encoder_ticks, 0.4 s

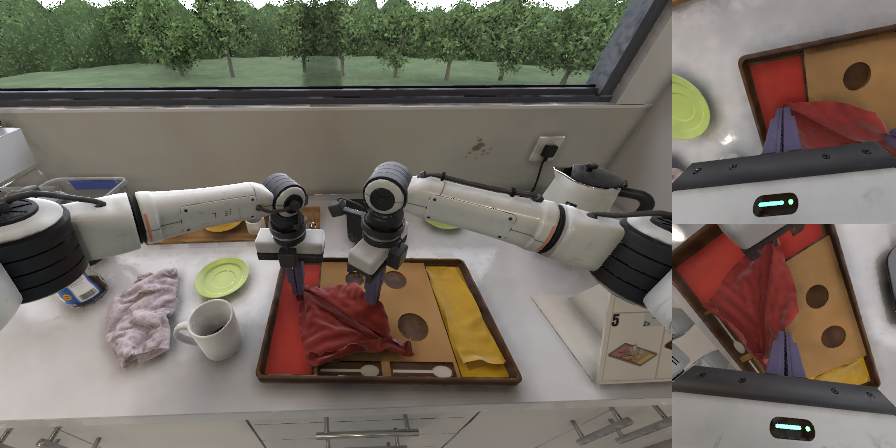R joints 78 26 -82 91 80 -93 14, 481 -97 75, 0 0 -100, 76 -65 0, 2. L joints 86 13 -101 68 -89 77 -131, 543 63 30, 1 -1 -100, -10 -100 1, 2. Torso joints 403. Base. Head -3 39. Camera 156 -4 533, 78 -4 -63, -5 -100 0
2940,2342,1113,3081,2956,993,2210,2,3029,2199,898,2822,1033,2922,561,2,403,0,0,2048,2013,2491

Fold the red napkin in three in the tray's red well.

2933,2344,1132,3088,2987,990,2214,1,3029,2199,898,2822,1033,2922,562,0,403,0,0,2048,2013,2492
